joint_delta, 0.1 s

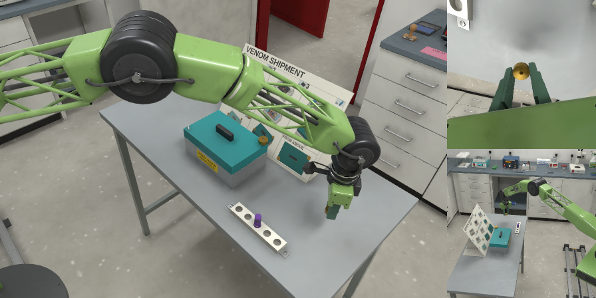R joints 9 72 50 0 58 15, 1130 -174 75, 0 0 -100, 40 91 0, 28. Torso joints 816. Base. Camera 765 -669 818, 12 72 -68, 98 -17 -1

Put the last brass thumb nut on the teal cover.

R490466562500471396472 B500500500
